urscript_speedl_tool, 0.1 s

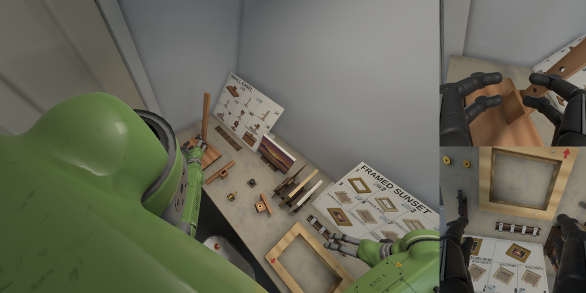R 425 646 10, 0 100 0, -75 0 66, 126, tips 18 -74 147, 18 74 147, -18 74 147, -18 -74 147. L -141 734 539, -14 26 96, 86 -44 25, 34, tips 19 29 132, 18 -22 131, -18 -22 131, -18 23 131. Base. Head 42 55. Camera 856, 0 82 57, 100 0 0

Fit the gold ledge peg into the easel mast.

speedl(in_tool([0.000, 0.000, 0.000, 0.00, 0.00, 0.00]), a=5) # right
rq_move(0) # right
set_thumb([0.000, 0.000, 0.000]) # right
set_index([0.000, 0.000, 0.000]) # right
set_middle([0.000, 0.000, 0.000]) # right
set_ring([0.000, 0.000, 0.000]) # right
speedl(in_tool([-0.068, 0.008, -0.108, 0.74, 0.07, -0.83]), a=5) # left
rq_move(205) # left
set_thumb([0.000, -0.015, 0.000]) # left
set_index([0.000, 0.000, 0.000]) # left
set_middle([0.000, 0.000, 0.000]) # left
set_ring([0.000, 0.000, 0.000]) # left
set_base([0.000, 0.000, 0.00])
set_head([0.00, 0.00])
